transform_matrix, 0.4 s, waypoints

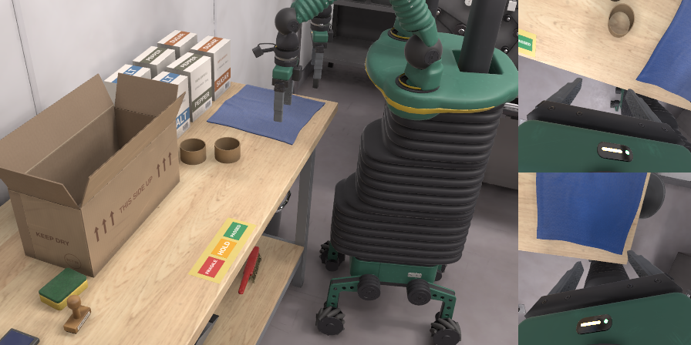R 372 -9 170, 1 -1 -100, 11 -99 1, 98. L 457 370 207, 1 1 -100, -16 -99 -1, 98. Base. Camera 365 1907 1038, 8 -82 -57, -99 -12 2
right matrix: 0.993 0.114 0.008 0.372 0.114 -0.993 -0.013 -0.009 0.007 0.014 -1.000 0.170; gripper: 0.098
left matrix: 0.986 -0.165 0.011 0.457 -0.165 -0.986 0.005 0.370 0.010 -0.007 -1.000 0.207; gripper: 0.098
base: 0.000 0.000 0.000

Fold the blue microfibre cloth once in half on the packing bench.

right matrix: 0.935 0.354 0.026 0.357 0.354 -0.935 -0.026 -0.028 0.015 0.034 -0.999 0.150; gripper: 0.076
left matrix: 0.857 -0.515 0.032 0.444 -0.516 -0.857 0.016 0.313 0.020 -0.030 -0.999 0.180; gripper: 0.075
